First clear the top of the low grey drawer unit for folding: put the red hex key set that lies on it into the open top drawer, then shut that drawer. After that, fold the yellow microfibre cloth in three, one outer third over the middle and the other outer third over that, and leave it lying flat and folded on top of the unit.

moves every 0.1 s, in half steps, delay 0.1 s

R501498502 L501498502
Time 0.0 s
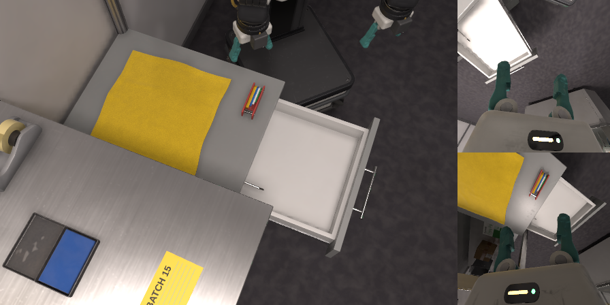C567 R511705401500600500592500539072e521611467 L588707412500600500592500539072e599618481

R503516505500510500500 L510498506
R507542510500524500497 L521498512
R510564515500534500500 L533498517
R512572516498538501495 L538498517
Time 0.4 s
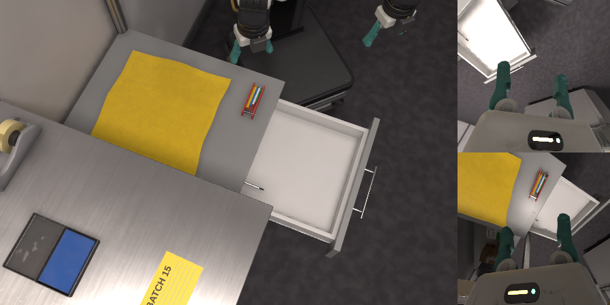C567 R512710402500600501595500530072e521612465 L590707413500600500592500539072e600618481

R511574517498540501500 L540498518
R512574516498540501500 L538498517
R513578518500540500497 L538500519
R513586518500540500497 L538498517
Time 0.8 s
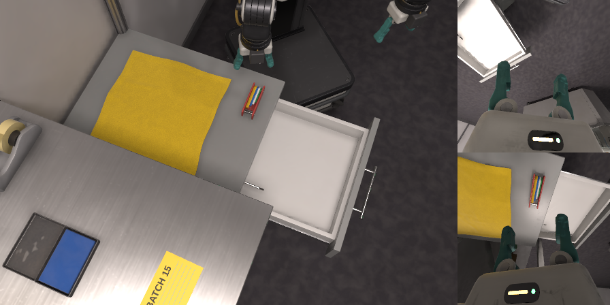C567 R514725405500600500600500505066e521613457 L597707416500600500592500539072e602616484

R512586519497540499500 L538498517
R510580515497538499500 L538498517
R509580513498538501500 L536498518
R508586512498538501500 L536498518
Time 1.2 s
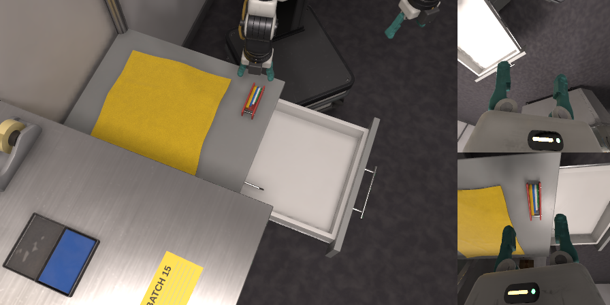C567 R516741407500600500598500479064e522619445 L604707419500600500592500539072e604615487

R505572511498530501500 L527500513
R503540505 L515500508
hold
R501498502
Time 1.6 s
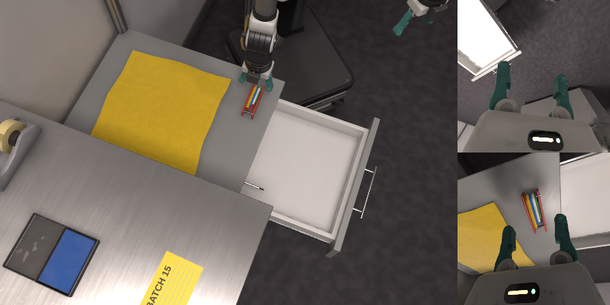C567 R517753409500600500593501464064e522626433 L608707421500600500592500539072e605615488

L501498502
hold
hold
R501496502 L502498504
L502496504
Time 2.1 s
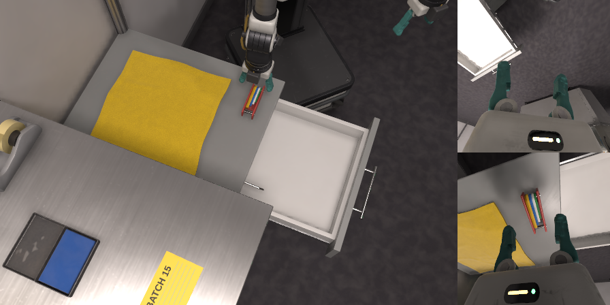C567 R517753409500600500593500464064e522626433 L609707421500600500592500539072e605615488

hold
hold
hold
R496524488
R492550479500498500497
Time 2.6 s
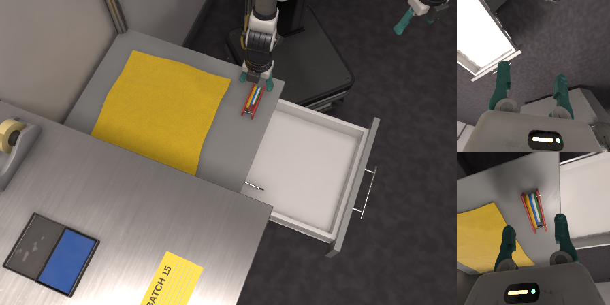C567 R517752409500600500593500464064e522626434 L609707421500600500592500539072e605615488

R492568479
R494568487
R498556496
R500542500
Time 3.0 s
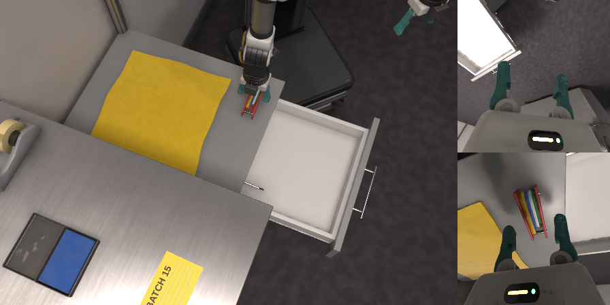C567 R515763405500600501594500465061e520635424 L609707421500600500592500539072e605615488

R501522502
hold
R501500502
R501498502500500500460
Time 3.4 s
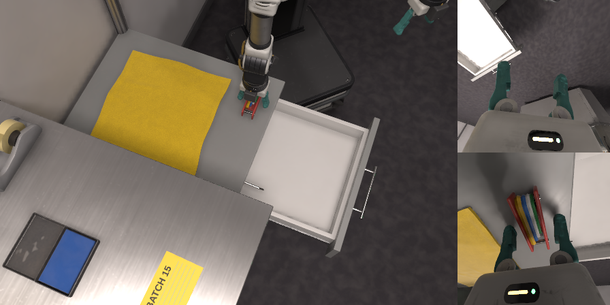C567 R515769405500600500594500465061e518641420 L609707421500600500592500539072e605615488

R501498502500500500460
R501498502500500500460
hold
R499500503500500500460
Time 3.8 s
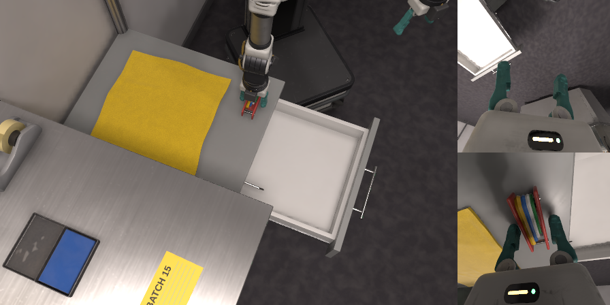C567 R515769405500600500594500465037e519641420 L609707421500600500592500539072e605615488

R499498503500500500490
R499498503500500500490
R501500502500500500490
hold
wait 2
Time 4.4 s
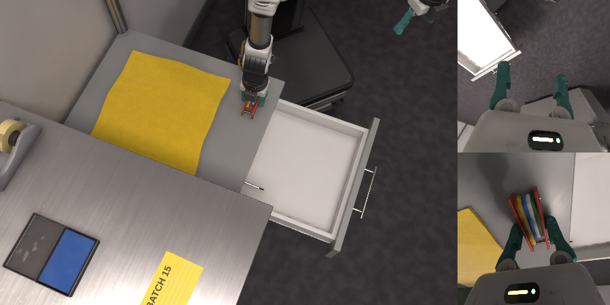C567 R515769405500600500593500465035e518641420 L609707421500600500592500539072e605615488

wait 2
R507464496
R518432491
R550434471
R582464453
R604490435
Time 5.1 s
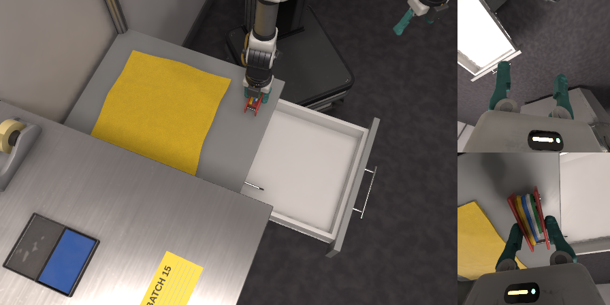C567 R519761403500600500593500465035e523634426 L609707421500600500592500539072e605615488

R608502433
R599526439
R584552449
R555584466
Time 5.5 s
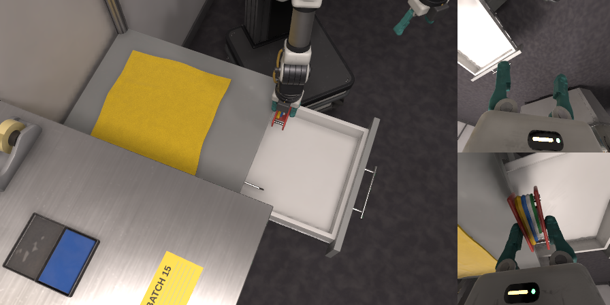C567 R538762391500600501593501464035e538638424 L609707421500600500592500539072e605615488

R528606484
R507616496
R501612502
R497594504
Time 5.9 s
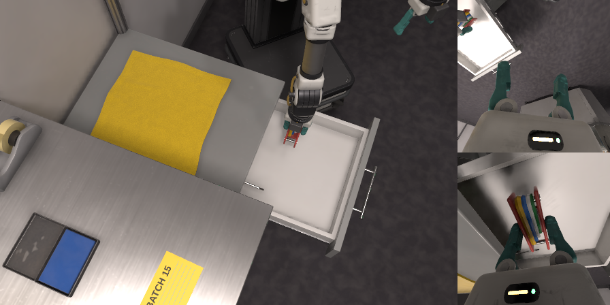C567 R546780386499600501594501465035e543656416 L609707421500600500592500539072e605615489

R497572504
R498538501
R498514501
hold
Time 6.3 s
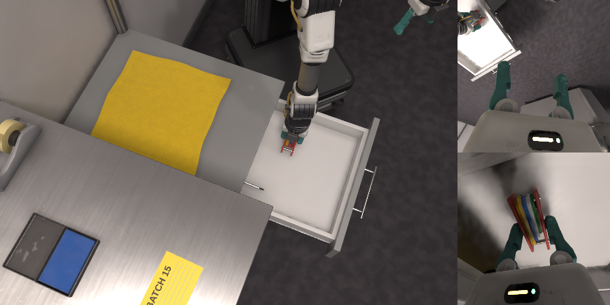C567 R546795386500600501594500465035e543669413 L609707421500600500592500539072e605615489

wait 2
R499498503
R501502502
R501506502
R500508500
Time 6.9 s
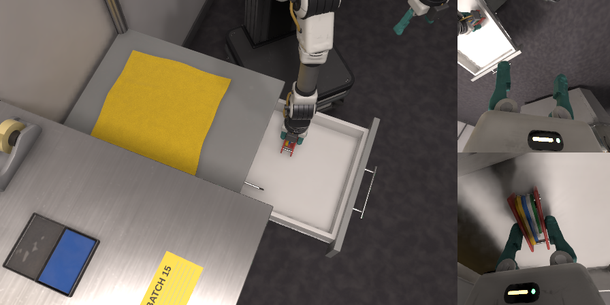C567 R545796386500600500593500465035e543670412 L609707421500600500592500539072e605615489

R498508501
R501496502
R500496500
hold
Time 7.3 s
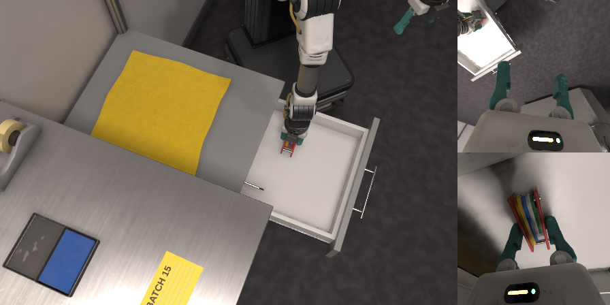C567 R546797386500600500593500465035e543671412 L609707421500600500592500539072e605615488

R498498501
hold
hold
R501498502500500500519
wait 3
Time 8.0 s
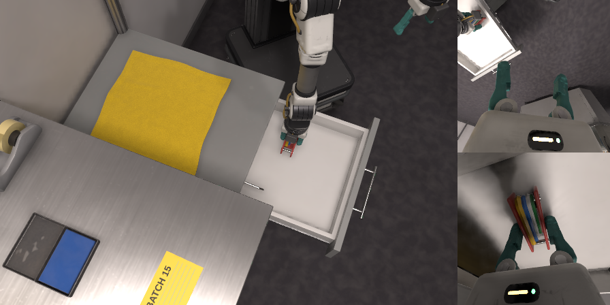C567 R545797386500600500593500464035e543671412 L609707421500600500592500539072e605615489

hold
hold
R500496500
R500462500
